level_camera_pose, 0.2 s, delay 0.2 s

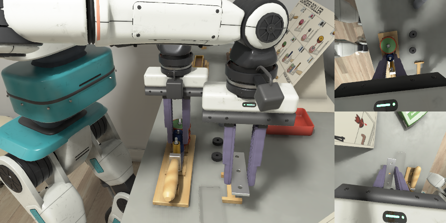R 109 349 376, 0 100 0, -99 0 15, 27. L 8 392 559, 0 100 0, 99 0 -14, 23. Base. Camera 1272, -2 50 87, 100 4 0
R527587344500600500401500515027 L502598390500600500599500486023 B500500500

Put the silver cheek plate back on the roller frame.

R527587344500600500401500515023 L502598390500600500599500486042
